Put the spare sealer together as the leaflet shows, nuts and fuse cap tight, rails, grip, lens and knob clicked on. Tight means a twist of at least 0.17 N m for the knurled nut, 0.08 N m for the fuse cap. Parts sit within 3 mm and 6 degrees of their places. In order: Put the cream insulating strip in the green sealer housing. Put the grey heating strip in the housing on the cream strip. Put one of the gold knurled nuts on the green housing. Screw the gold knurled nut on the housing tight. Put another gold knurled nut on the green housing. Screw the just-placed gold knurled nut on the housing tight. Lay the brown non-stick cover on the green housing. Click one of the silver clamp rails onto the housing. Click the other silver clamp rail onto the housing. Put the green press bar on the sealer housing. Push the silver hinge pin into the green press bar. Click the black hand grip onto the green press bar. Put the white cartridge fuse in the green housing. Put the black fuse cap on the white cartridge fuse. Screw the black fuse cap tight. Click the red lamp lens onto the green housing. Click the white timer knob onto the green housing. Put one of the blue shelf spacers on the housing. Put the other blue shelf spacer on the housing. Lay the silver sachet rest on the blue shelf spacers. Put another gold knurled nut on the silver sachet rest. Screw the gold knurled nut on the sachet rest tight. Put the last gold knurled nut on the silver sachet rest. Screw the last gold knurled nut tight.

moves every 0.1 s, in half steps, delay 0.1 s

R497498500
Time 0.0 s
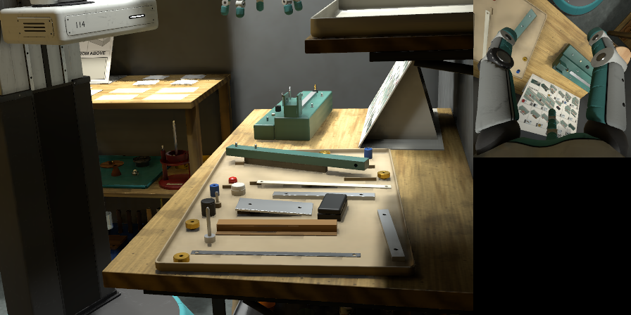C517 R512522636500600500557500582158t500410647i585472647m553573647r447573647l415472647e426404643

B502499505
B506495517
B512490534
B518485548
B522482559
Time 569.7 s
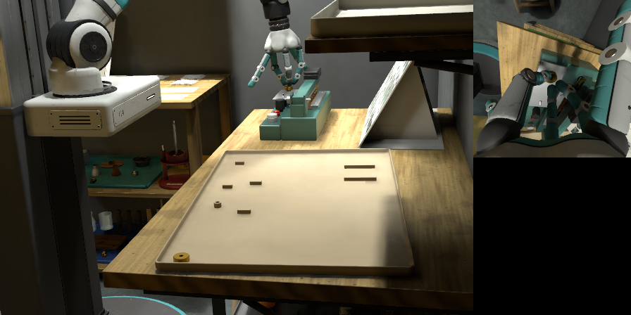C517 R532581727512599497571489430013t500484648i612464630m508512647r491511647l388464630e456475666

R497498499486396503500
R497498499488402502500
R499498498494440502500
R497498499498480501500
hold
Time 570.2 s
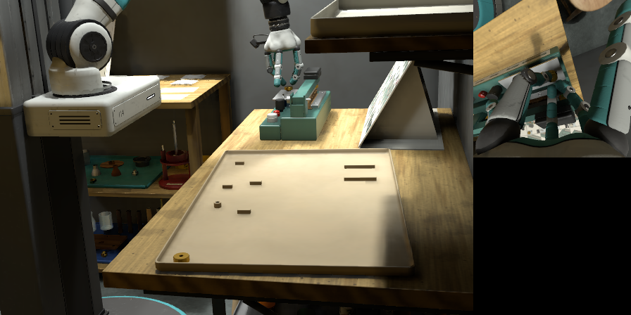C517 R532581727512599497599488500012t500486647i612464630m508512647r491511647l388464630e456475666

R497498499500500500500
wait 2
R497506499494456500500
R497514499490422502500
R497512499498476501500
R499510496508556499500
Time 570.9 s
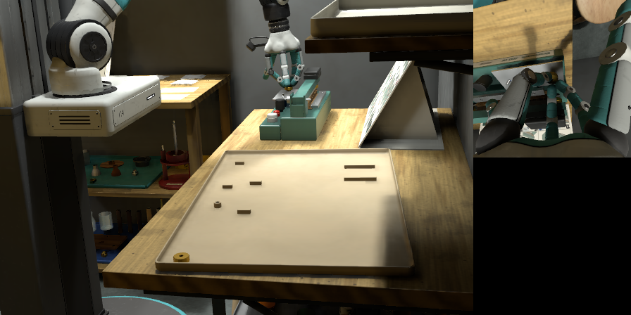C517 R531582727512599497594490532012t500487646i612464630m508512647r491511647l388464630e456476666

R501508497512598498500
R501508497512606498500
R501508497513606495500t500497502
R501508497513608495500
R501508497514608497500
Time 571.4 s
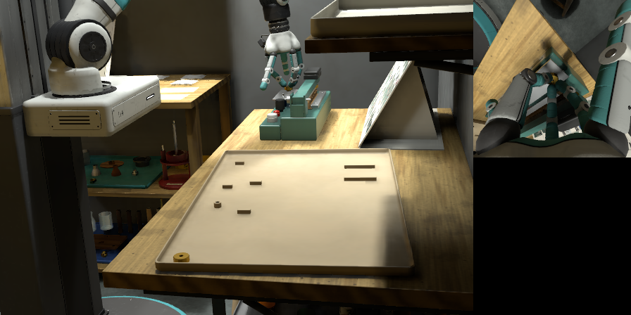C517 R531582727512599497583488446011t500488645i612464630m508512647r491511647l388464630e456476666

R501508497512606498500
R499508498512606498500t500496503r501500500
R499508498513606495500
R499502498507568497500t500496502
R499494498498484501500
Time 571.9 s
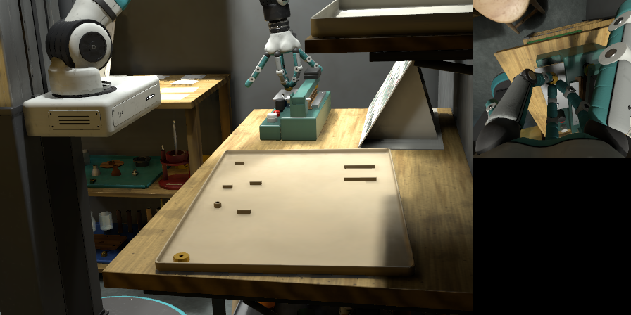C517 R532582727512599497510496401012t500487647i612464630m508512647r492512646l388464630e456476666

R499488498490422502500
R499488498488400502500
R497492499488396502500t500502499
R497496499488396502500
R497498499488396502500
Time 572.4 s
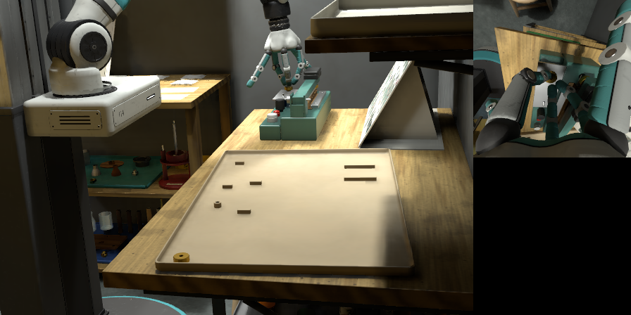C517 R532581727512599497571489430013t500484648i612464630m508512647r492511647l388464630e456475666

R499498498488396502500t500501499
R499500498486396503500
R497508499486396503500
R497516499489406504500
R497512497498474501500
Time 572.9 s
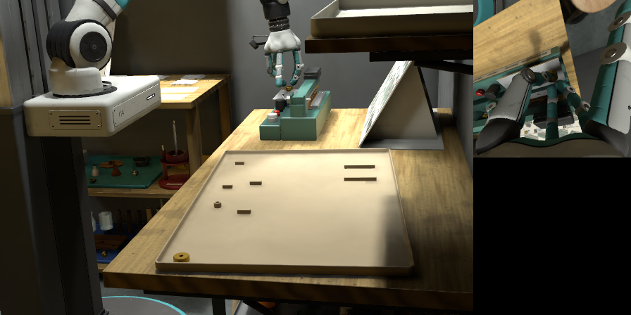C517 R532582727512599497597489521012t500486646i612464630m508512647r492511647l388464630e456476666

R499508496506556498500
R501508497512598498500t500498502
R500508500514606497500
R501508497514606497500
R501508497512606498500t500497503
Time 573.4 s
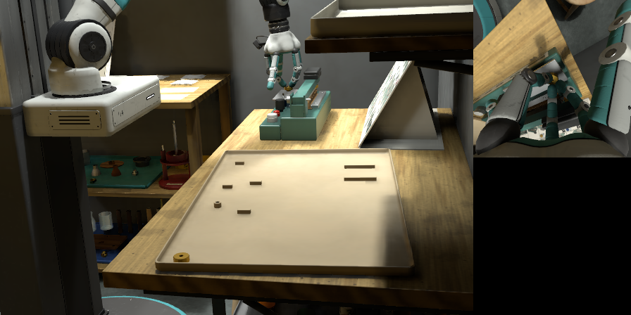C517 R531582727512599497592488464011t500488645i612464630m508512647r492512647l388464630e456476666

R501508497511608496500t500496503
R501508497511608496500
R501508497513606495500t500495502
R501508497514606497500t500494502r500499499
R499504498508568499500
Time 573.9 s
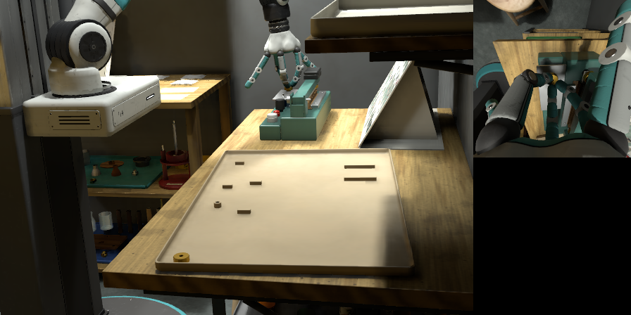C517 R532582727512599497520495402011t500487646i612464630m508512647r492512647l388464630e456476666

R499494498498486501500t500496502
R497488499490422502500t500498501r498499500
R497488499488398502500t500501500r499499500
R497492499488396502500t500503498
R499496498488396502500t500503498
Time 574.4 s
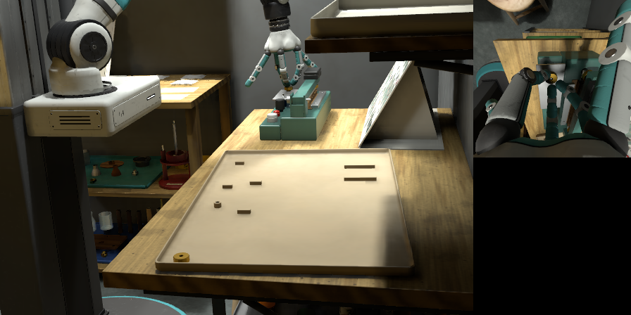C517 R532581727512599497556491418014t500483648i612464630m508512647r491511646l388464630e456476666

R499498498488396502500r501500501
R497498499488396502500t500501500
R497498499488396502500
R497506499486396503500
R499516498488406502500
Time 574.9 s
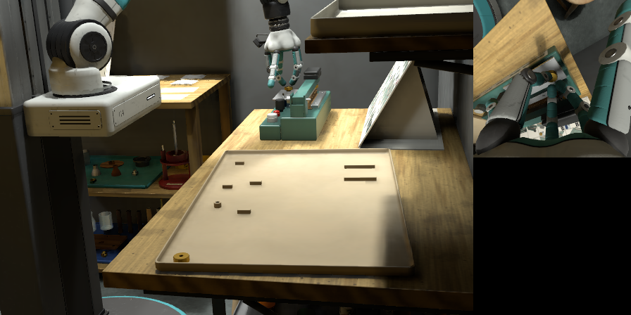C517 R532581727512599497599488503012t500486647i612464630m508512647r492511647l388464630e456476666

R497514499498476501500
R499510496506556500500r500500499
R501508497512596498500
R502508499513606495500
R502508499513608495500t500498502
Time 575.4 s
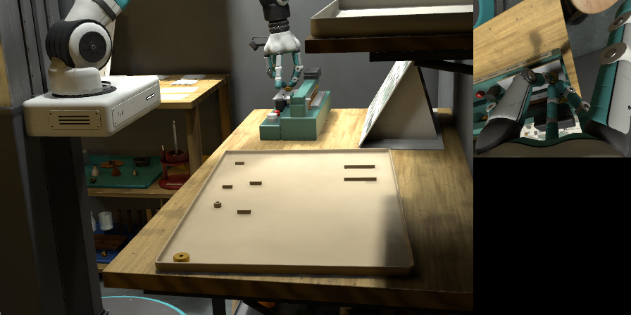C517 R531582727512599497599488493011t500488646i612464630m508512647r492511647l388464630e456476666

R501508497514608497500t500497501
R501508497514606497500t500497502
R501508497512606498500
R499506498512608498500t500496502
R499506498513608495500t500496502
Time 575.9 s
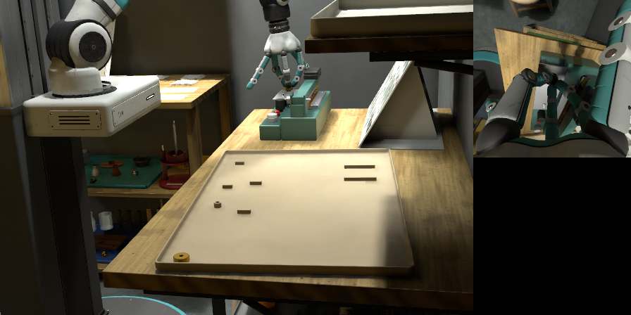C517 R532582727512599497547492412011t500488646i612464630m508512647r492511646l388464630e457476666

R499502498507566497500
R499492498498484501500t500497502r499499501
R499488498490422502500t500498501
R499488498488400502500t500499500
R497494499488396502500t500502499
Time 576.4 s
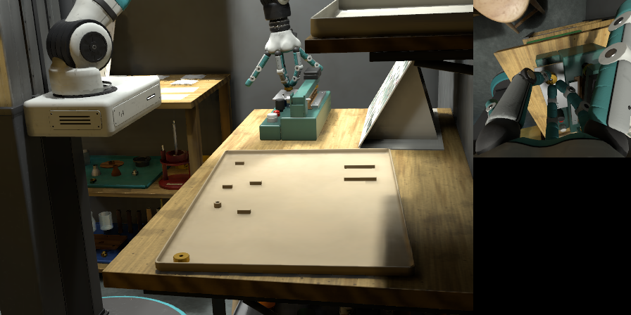C517 R532581727512599496538492408014t500483648i612464630m508512647r492511647l388464630e456476666

R497496499488396502500
R497498499488396502500t500502499
R497498499488396502500
R499498498488402502500
R499496498493440503500
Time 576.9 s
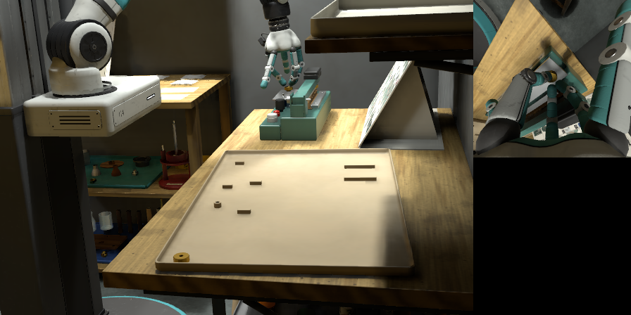C517 R532581727512599497598487482012t500486647i612464630m508512647r492511647l388464630e456475666

R497498499496480501500
R497498499
hold
R497498499500494500500
R497506499496456501500
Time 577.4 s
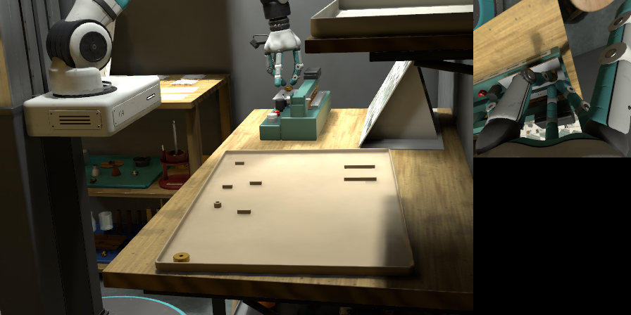C517 R532581727512599496599488500012t500486647i612464630m508512647r492511647l388464630e456476666

R497514499492426501500
R497512499498478501500
R499508496506556498500
R499508498512598498500
R500508500514606497500
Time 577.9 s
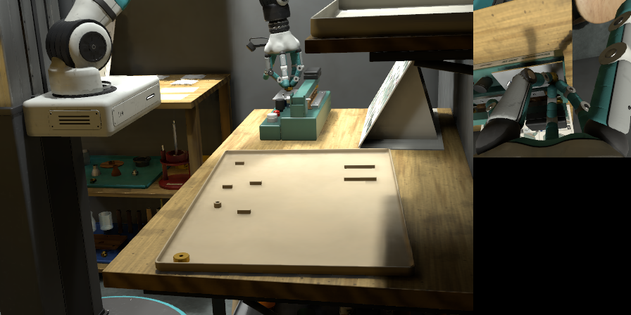C517 R531582727512599497599488503011t500487646i612464630m508512647r492511647l388464630e456476666

R501506497514606497500t500498502
R501506497511606496500t500497502r500500499
R499508498511608496500t500497502
R499508498514608497500t500497502
R499506498514606497500r501500500
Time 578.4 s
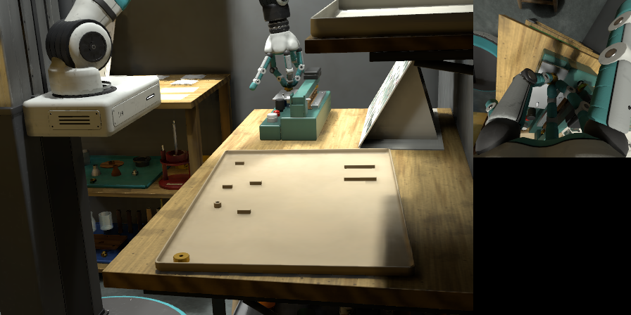C517 R532582727512599497556491417011t500488646i612464630m508512647r492512646l388464630e456476666

R501506497514606497500t500496503
R499502498507568497500
R499492498497486499500r499499500
R499488498490422502500t500497501r498498500
R497488499488398502500t500499500
